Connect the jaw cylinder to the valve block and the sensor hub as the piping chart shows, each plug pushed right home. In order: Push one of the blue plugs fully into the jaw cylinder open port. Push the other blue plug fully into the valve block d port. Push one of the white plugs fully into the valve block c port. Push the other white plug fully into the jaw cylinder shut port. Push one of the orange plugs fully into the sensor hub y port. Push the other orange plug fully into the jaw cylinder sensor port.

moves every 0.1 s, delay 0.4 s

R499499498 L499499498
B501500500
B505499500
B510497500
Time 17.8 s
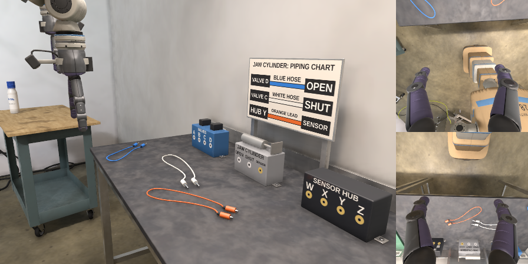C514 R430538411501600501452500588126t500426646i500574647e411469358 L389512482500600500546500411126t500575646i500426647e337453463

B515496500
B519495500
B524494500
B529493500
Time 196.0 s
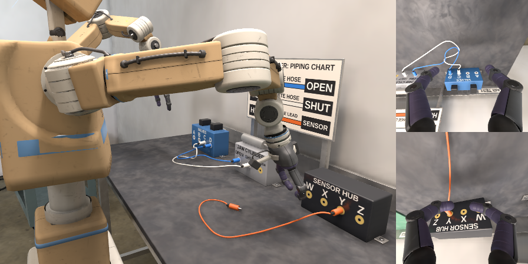C514 R559589421537593505485501599027t500478630i500521631e513505372 L463552547518598510454500589092t500554646i500446647e401474561

R468504517500517500500t500499500i500501500e494488543
R467509517500517500500e492495544
R469512516500517499500e490499543
R472516514500517499500
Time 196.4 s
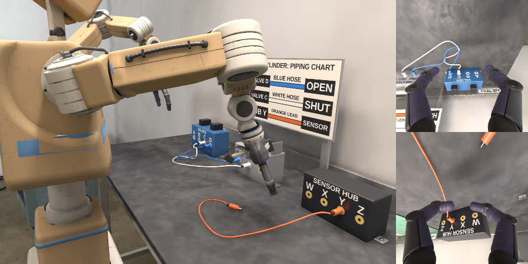C514 R546589427539592496508501600028t500478630i500522631e513501383 L463552547518598510454500589092t500554646i500446647e401473561

R476517511500516499500
R481519508500513500500
R487519505500509500500
R492517501
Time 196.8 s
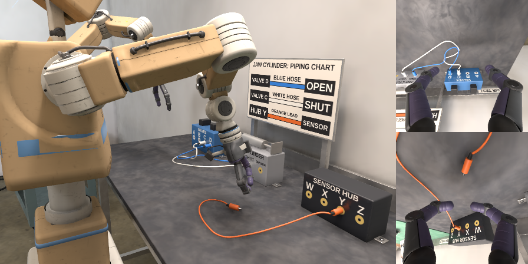C514 R533593434538592487532500595030t500477630i500523631e510498400 L463552547518598510454500589092t500554646i500446647e401474561

R496515500
R498509499501500500500
R499503499
hold
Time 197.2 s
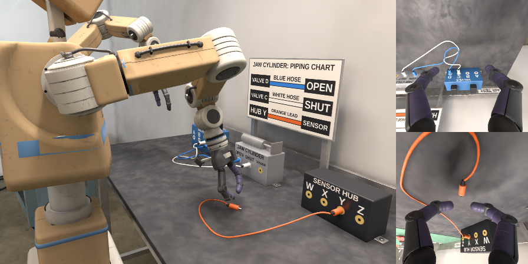C514 R525601438535591480549501587030t500477630i500523631e508504411 L463552547518598510454500589092t500554646i500446647e401474561

hold
hold
hold
hold
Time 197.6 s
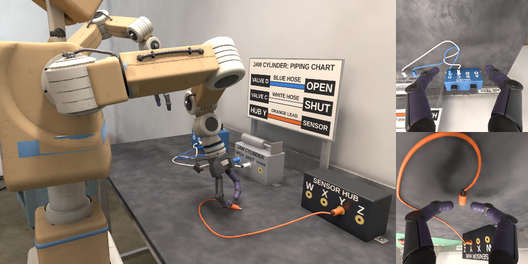C514 R524605438535591480550500587030t500477630i500523631e508508412 L463552547518598510454500589092t500554646i500446647e401474561

R500499498
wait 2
R500499499
hold
Rt500501500i500499500
R500501499500502500500t500504499i500495498
R500503499500503500500t500503500i500497500
R500505499t500504499i500494498
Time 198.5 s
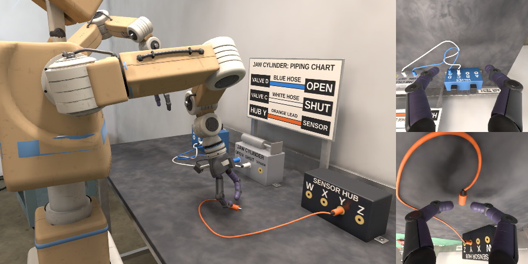C514 R525605438535591480550500587030t500477630i500523631e508508412 L463552547518598510454500589092t500554646i500446647e401474561

R500505498500501500500t500500501i500500501
R500505498t500501500i500496499
R500504499t500499501i500501501
R499503499
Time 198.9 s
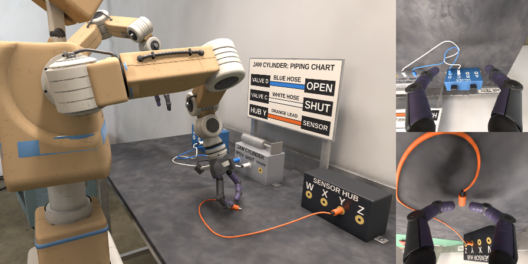C514 R525606438534591479552500585023t500480629i500520630e508508413 L463552547518598510454500589092t500554646i500446647e401474561

R499502499i500502501
R499501499
hold
R499500499e499499502
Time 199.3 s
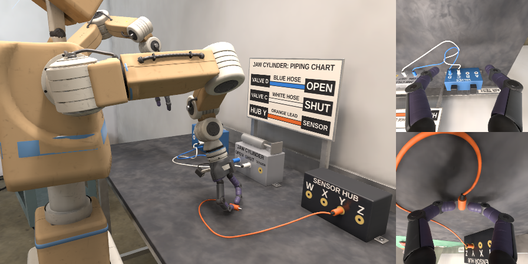C514 R525609438534591478553500585021t500480630i500518630e508510413 L463552547518598510454500589092t500554646i500446647e401474561

hold
R500500499
R500500499
hold
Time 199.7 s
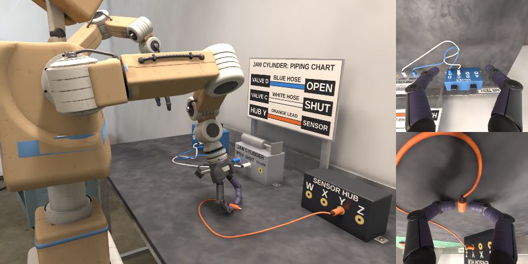C514 R525609438534591478553500585023t500480630i500519631e508511413 L463552547518598510454500589092t500554646i500446647e401474561

R499501499
hold
R499499499
hold
Ri500501500
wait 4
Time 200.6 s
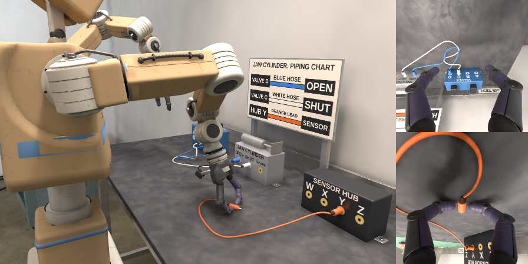C514 R525610438534591478553500585023t500480630i500520630e508511414 L463552547518598510454500589092t500554646i500446647e400474561

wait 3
R499500499t500505500i500495500
hold
hold
Rt500502500i500496500
Rt500502500i500496500
Rt500500501i500500501
Rt500499499i500498499
Rt500501498i500495497
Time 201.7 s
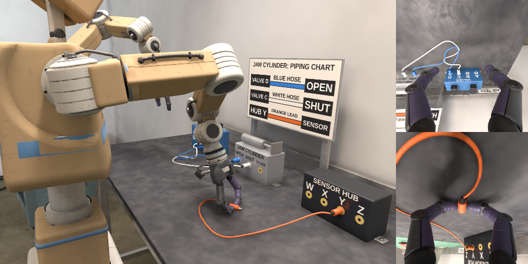C514 R525610438534591478553500585014t500485630i500515630e508511414 L463552547518598510454500589092t500554646i500446647e400474561

Rt500503498i500493496
Ri500495498
Rt500503500i500497500
Rt500501500i500499500
R500500499t500501500i500498500
Ri500498499
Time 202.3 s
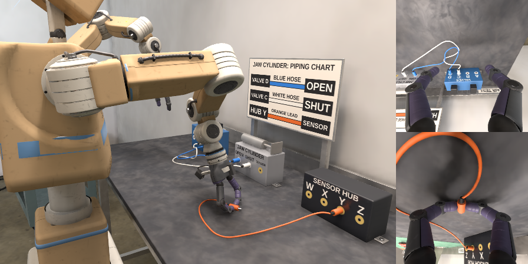C514 R525610438534591478553500585011t500485629i500512629e508511414 L463552547518598510454500589092t500554646i500446647e400474561

hold
Rt500502500i500497499
Rt500503499i500496498
Ri500495498
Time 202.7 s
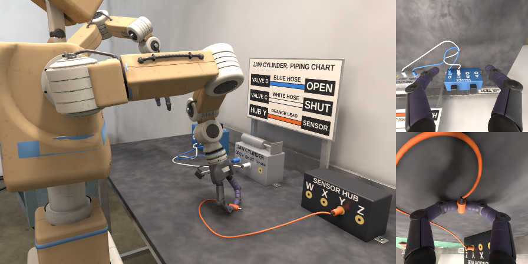C514 R525610438534591478553500585011t500485629i500513630e508511414 L463552547518598510454500589092t500554646i500446647e400474561

Rt500504499i500494498
R499499499i500494497
Ri500494497
hold
Rt500503499i500495498
Rt500505498i500492496
R499498499t500510495i500485492
R499496499t500514491i500479486
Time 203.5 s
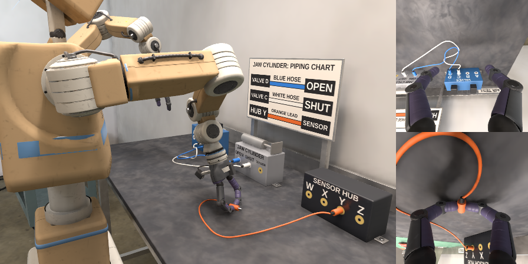C514 R525610438534591478553500585010t500486629i500513630e508511414 L463552547518598510454500589092t500554646i500446647e400474561

R500493499t500512493i500482489
R500491498t500508496i500487493
R499490498t500506497i500490495
R499490498
R500489499t500506497
R500489499
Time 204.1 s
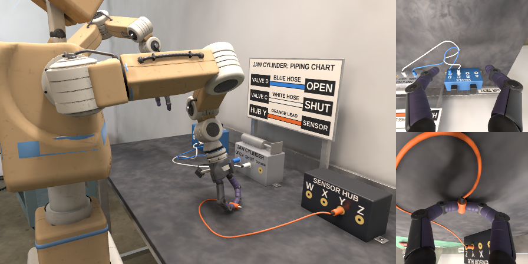C514 R525609438534591479553500585009t500487629i500512630e508510414 L463552547518598510454500589092t500554646i500446647e400474561

R499489499
R499490499
R499493499
hold
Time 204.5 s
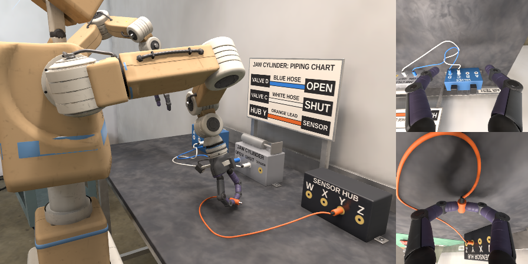C514 R525605438534591479553500585009t500487629i500512630e508508413 L463552547518598510454500589092t500554646i500446647e400474561

hold
R499497501500496500500
R499495503500492500500
R499493506500488501500
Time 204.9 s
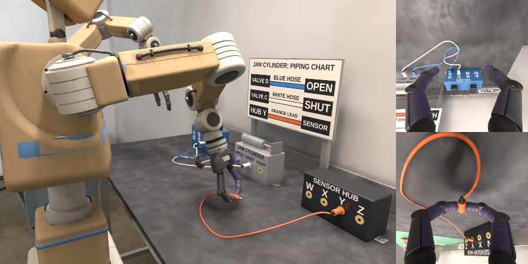C514 R525602438534591479553500585009t500487629i500512630e508505412 L463552547518598510454500589092t500554646i500446647e400474561

R499492509500485501500
R500492511500483501500
R502493513500483501500
R503494514500483501500
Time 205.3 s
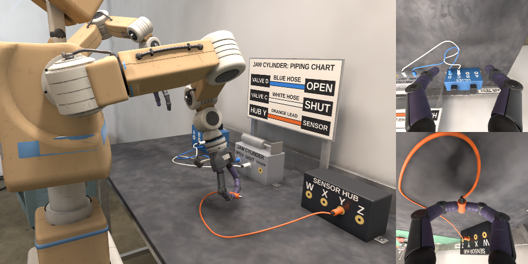C514 R525601439536591481546500589009t500487629i500512630e508504412 L463552547518598510454500589092t500554646i500446647e400474561

R504495516501483501500e499494500
R506496516501483501500
R507497517501483500500
R507498518500482500500
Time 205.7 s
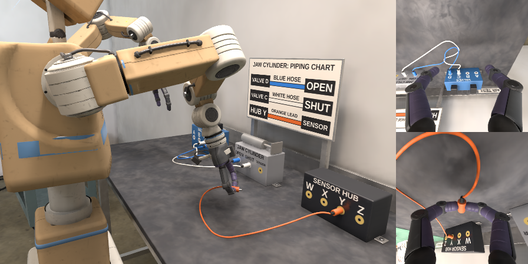C514 R526598445538592489524501597009t500487629i500512630e508502411 L463552547518598510454500589092t500554646i500446647e400474561

R508498518500483501500
R509498519501483501500
R509499520501483501500
R511501523501483501500e500510504
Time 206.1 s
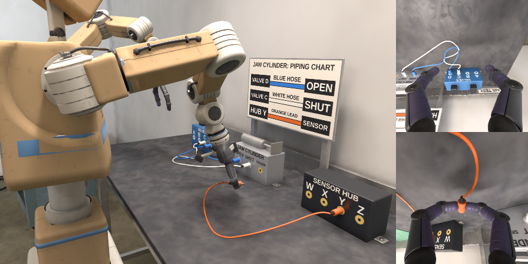C514 R528597452538592499500501600009t500487629i500512630e508500411 L463552547518598510454500589092t500554646i500446647e401474561

R513503526501484501500
R515503528501484501500t500507496i500488494
R517501527500484500500
R518501522500488500500t500509495i500486492
